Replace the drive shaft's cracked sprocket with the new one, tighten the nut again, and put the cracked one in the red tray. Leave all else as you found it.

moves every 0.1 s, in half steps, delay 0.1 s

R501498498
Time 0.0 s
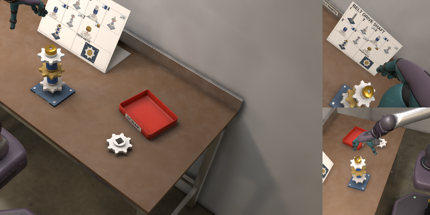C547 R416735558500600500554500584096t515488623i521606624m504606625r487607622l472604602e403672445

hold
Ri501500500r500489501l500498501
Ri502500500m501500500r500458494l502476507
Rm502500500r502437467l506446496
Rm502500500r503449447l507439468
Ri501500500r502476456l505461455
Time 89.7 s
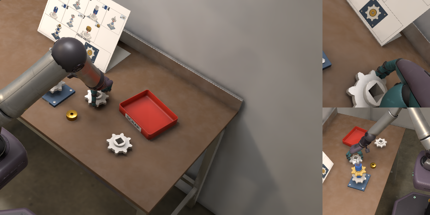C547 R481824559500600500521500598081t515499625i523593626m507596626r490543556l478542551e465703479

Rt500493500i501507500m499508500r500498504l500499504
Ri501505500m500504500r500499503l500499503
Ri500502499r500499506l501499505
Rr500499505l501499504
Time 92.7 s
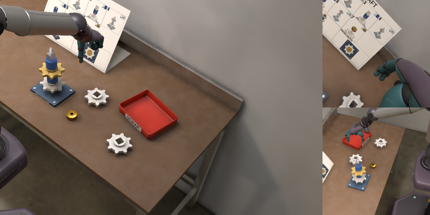C547 R467765559500600500541500591074t515503625i523592625m506591626r490540566l478539560e412674468

R404488515500518500500t500509500i500497500m500496499r500500498l501500499
R401494515500518500500t500503500i500496500m500496500r500500499l501500500
R396494514500520500500t500502500i500495500r500500501
R396494514500520500500t500501500i500498500m500498500r500500501
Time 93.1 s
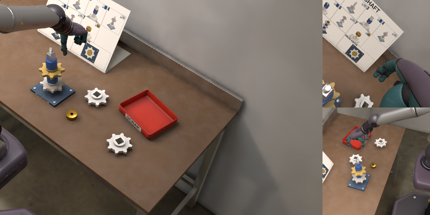C547 R448763562500600500551500586065t515507625i523587625m506587625r490540566l479539559e406673464

R406500511500518500500t500501500i500497500
R422510511502516501500t500506500i500497500m500496500r500500499l500500499
R444526508t500498500i501500500m500499500r500501500l499500500
R464540505t500506500i500497500m500496500r500500499l500500499
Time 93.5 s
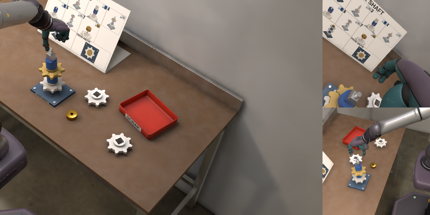C547 R436765564500600500558500581059t515511625i523585625m506584625r490540566l479539559e403672463

R484548501500502500500t500498500i500501500m500502500r500500501l500500501
R496550499i499500500
R503546500i500501500
R503540500
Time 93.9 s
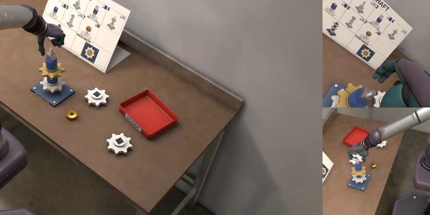C547 R435774564500600500559500581061t515509625i523585625m506585625r490540567l479539560e403673468

R503534500
R502530497
R502524497
R502518497
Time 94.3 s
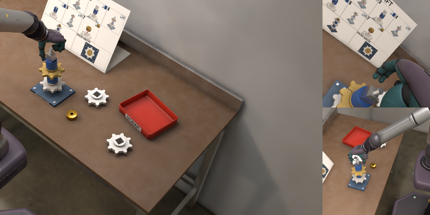C547 R435779565500600500559500581062t515509625i523585625m506586625r490540567l479539560e402674472

hold
R502506497
hold
hold
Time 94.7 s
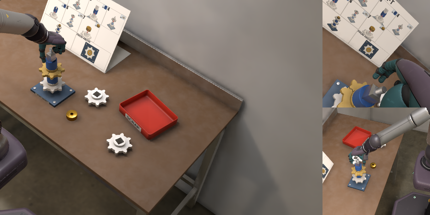C547 R435780565500600500559500581062t515509625i523585625m506586625r490540567l479539560e402674473

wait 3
R501498496
hold
hold
R501504498t500501500i500499500m500499500r500500499l500500499
R500510500t501506500i500496500m500496500r500500498l500500498
R500514500t500502500i500499500m500498500r500500499l501500500
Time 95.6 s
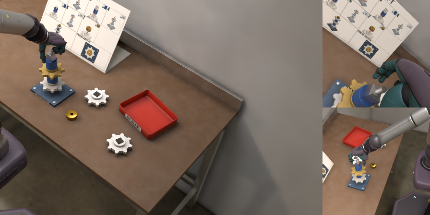C547 R435781565500600500559500581059t515510625i523584625m506584625r490540566l478539559e402674473

R501514498t500508499i500495500m500495499r500500498l501500498
R501516496t500498500i500501500m500501500r500500501l500500501
R500516497t500499500i500499500m500499500
R498518496t500496500i500501500m500501501
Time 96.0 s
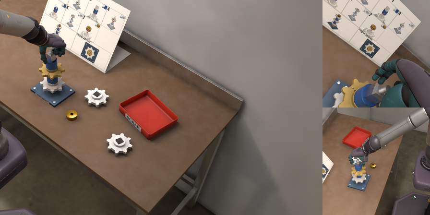C547 R435784565500600500559500581055t515513625i523582626m506582625r490540566l479539559e401675476

R498518496
hold
hold
R501500496
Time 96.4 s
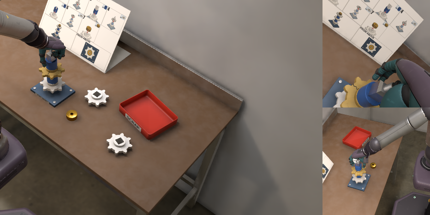C547 R435786565500600500559500581057t515511625i523582626m506582626r490540566l478539560e401675477

Rt500505500i500495500m500494500
hold
Rt500505500i500495500m500494500
Rt500504500i500495500m500494500
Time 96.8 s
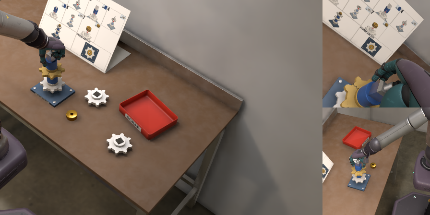C547 R435786564500600500559500581046t515516625i523577626m506576626r490540566l478539560e401675477

Rt500504500i500495500m500494500
Rt500504500i500495500m500494500
Rt500504500i500494500m500499500
Rt500504499i500498499m500497498
Rt501512498i499495499m500493498r500500498l501500498
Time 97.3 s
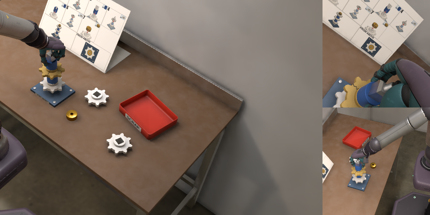C547 R435786564500600500559500581038t515519624i523573625m506572625r490540565l479539559e401675477

Rt501520495i499491497m500489496r500500497
Rt502521495i499489498m500488496l501501497
Rt502522495i499488498m499488496r500500497
Rr500500497l501500497
Rr500500497l500500498
Rr500500497l500500498
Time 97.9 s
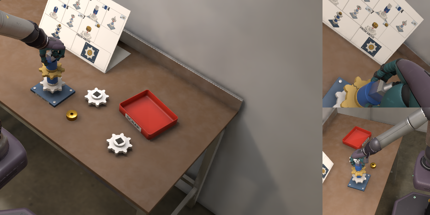C547 R435786564500600500559500581037t515520624i524572626m506571625r490540561l479540555e401675477

Rr500500497l500500498
hold
R500496497r500501498l500501498
R500492497
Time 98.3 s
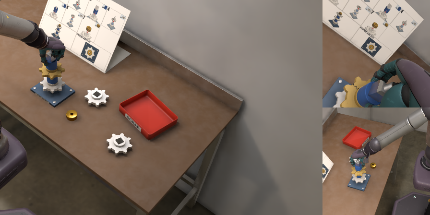C547 R435786564500600500559500581037t515520624i524572626m506571625r490540558l479540553e401675477

R500490497
R501486498r499501499l500501499
R501484498
R501480498
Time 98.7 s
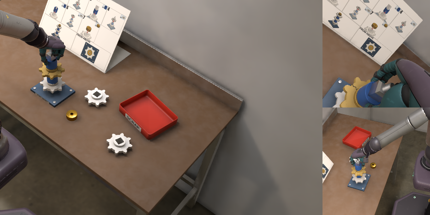C547 R435784565500600500559500581037t515520624i524572626m506571625r490541557l478541551e401675476

R501476498r500501499
R500476497
R498476496
R497474498
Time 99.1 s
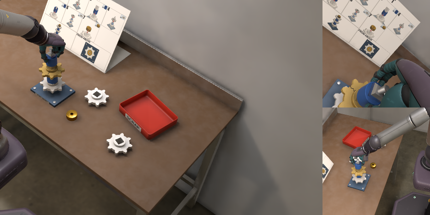C547 R435781564500600500559500581037t515520624i524572626m506571625r490542556l478542551e402674473

R498472499
R500472497
R501472498
R501472498
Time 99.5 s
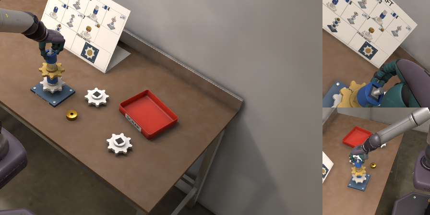C547 R435776565500600500559500581037t515520624i524572626m506571625r490542556l478542551e402674471

R500472497
R500474497
R500476497
R501474498
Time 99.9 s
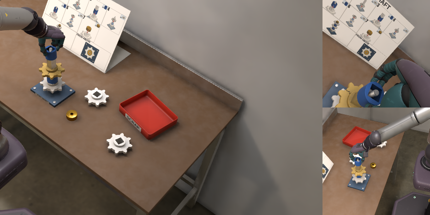C547 R435772565500600500559500581037t515520624i524572626m506571625r490542556l478542551e403673468

R501474498
R501474498
R501472496
R502468494
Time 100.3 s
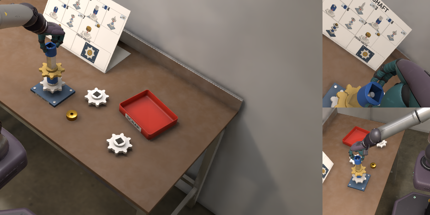C547 R435769565500600500559500581037t515520624i524572626m506571625r490542556l478542551e403673466

R502464494
R502462494
R501462496
R501462496t501522495i499489497m501489497r500501499
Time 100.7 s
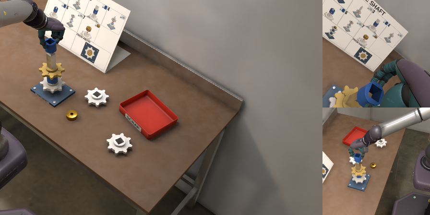C547 R435763564500600500559500581037t515520624i524572626m506571625r490542556l478542551e403672462

R502468497
hold
R501490498
hold
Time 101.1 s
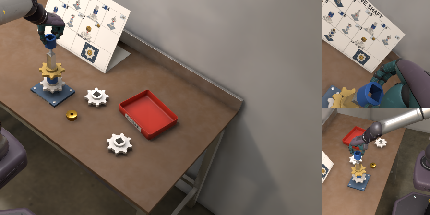C547 R435759564500600500559500581037t515520624i524571625m507571626r490543556l478542551e403672460

hold
hold
R510500490
R519500482
R531500473
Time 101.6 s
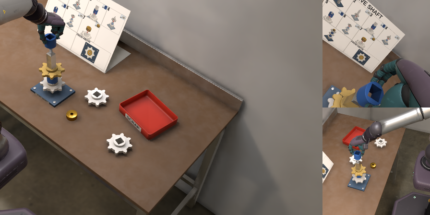C547 R436759564500600500559500581037t515520624i524571625m507571626r490543556l478542551e403672460

R537500465
R543500457
R548500451
R556502442
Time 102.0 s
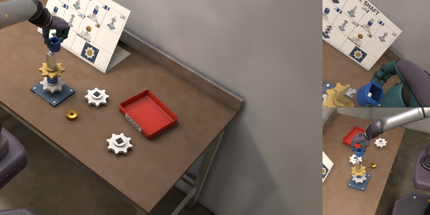C547 R441759558500600500559500581037t515520624i524571625m507571626r490543556l478542551e403672456

R563502437
R572502432
R579500429
R582500429
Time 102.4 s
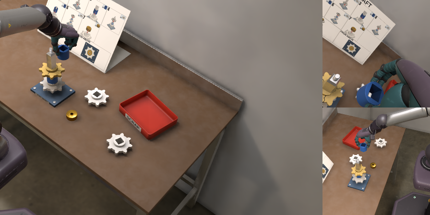C547 R454760547500600500559500581037t515520624i524571625m507571626r490543556l478542551e403672451

R580504430
R575516431
R567528435
R556548442
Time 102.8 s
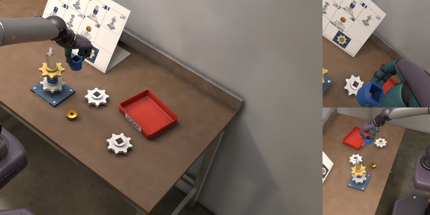C547 R466762536500600500559500581037t515520624i524571625m507571626r490543556l478542551e403672449

R545566451t503522495m499489497
R539580459
R534584465
R537588465
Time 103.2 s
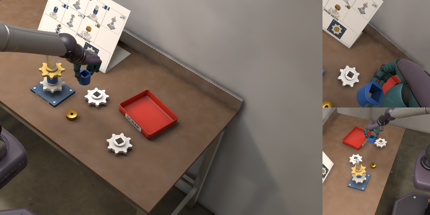C547 R472772529500600500559500581037t516519624i524572625m506571626r490543556l478542551e405672457

R537588465
R530594467
R522596474e563518556
R509596482e568522552
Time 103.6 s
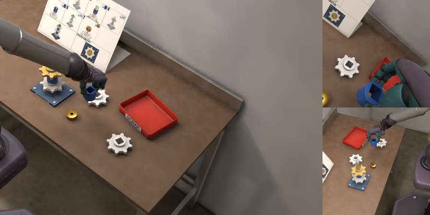C547 R478787524500600500559500581037t516519624i524572625m506571626r490543556l478542551e414674467

R503594490e567524554
R498588493e560528560
R498582493t500522495
R498572496
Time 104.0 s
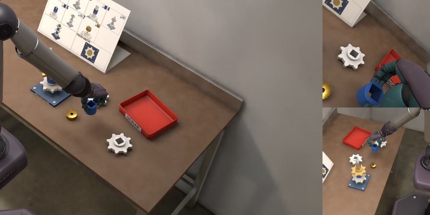C547 R478803523499600500559501581037t516519624i524572625m506571626r490543556l478542551e424678477

R498562496
R501552498
R501546498
R501536498
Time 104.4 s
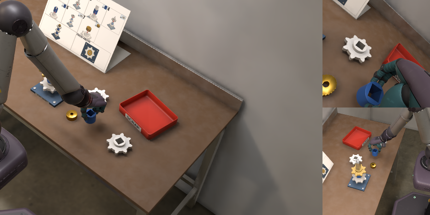C547 R478814522500600500559500581037t515519624i524571625m506571626r490543556l478542551e428684488

R500528500
R500520500
R500514500
R501512498
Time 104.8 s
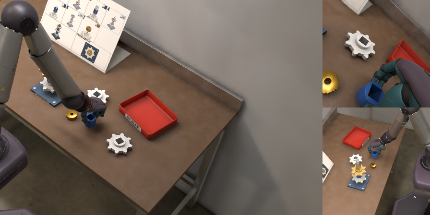C547 R479819523500600500559500581037t515519624i524571625m506571626r490543556l478542551e430687493

R501510498
R500510497
R498508499
R497506498
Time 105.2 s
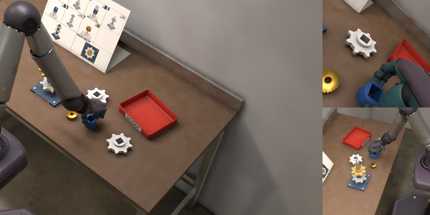C547 R479821523500600500559500581037t515519624i524571625m506571626r490543556l478542551e431688495

hold
hold
R500500497
hold
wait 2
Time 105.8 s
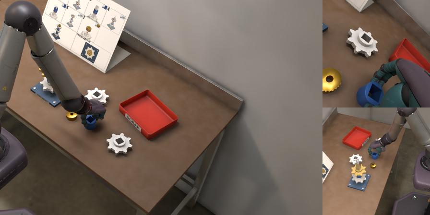C547 R478821522500600500559500581037t515519624i524571625m506571626r490543556l478542551e431689496

Rt501517496i499492498m500492497
Rt500506499i500497499m500497499
Rt500499500i500501500m500501500
Rt500497500i500503500m500503500
Rt500495500i500505500m500505500
Rt500491500i500511500m500512499r500498504l500499502
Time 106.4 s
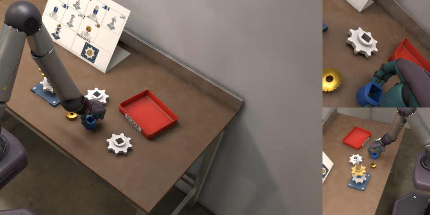C547 R478821522500600500559500581044t515516624i524575625m507574626r490543556l478542551e431689496

Rt500494500i500508500m500509500r500499503l501498505
Rt500498500m500505500r500498507l500499504
Rr500499504
Rl500500502
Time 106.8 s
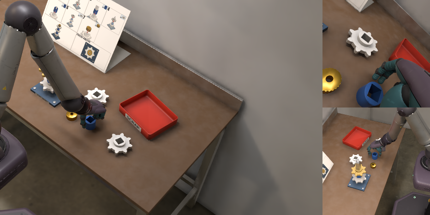C547 R478821522500600500559500581057t515511624i524583625m507583626r490541561l478540555e431689496

Rr500500502
Rr500500502
Rr500500502l500500502
Rr500500502
Rr500500502
Rl501500501
hold
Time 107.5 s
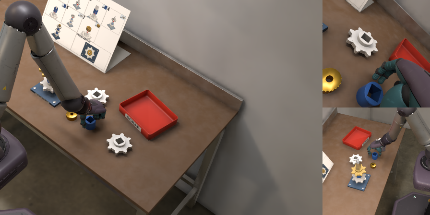C547 R478821522500600500559500581057t515511624i524583625m507583626r490540566l479539559e431689496

hold
Rl500499501
R500500500
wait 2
R498488499t500499500
R500474497t500498500i500501500m500501500
R500460497
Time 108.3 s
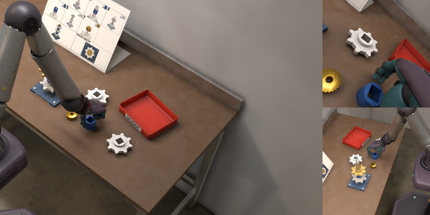C547 R478820523500600500559500581057t515511624i524583625m507583626r490540566l478539560e430688494

R498450496t500498500i500503500m500503500e482464444
R496444502e478462436
R492442507500500503500t500496500i500504500m500504500e480462430
R486442525506494509500m500503500
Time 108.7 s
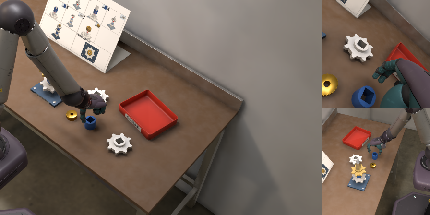C547 R477810523499600500559500581064t515508624i524587625m507586626r490540566l478539560e427682484

R480442540509486517500t500495500i500505500m500505500
R470446555512480524500t500496500m500504500
R464450563513478530500t500495500i500505500m500505500
R458454569514476531500t500495500i500504500m500504500
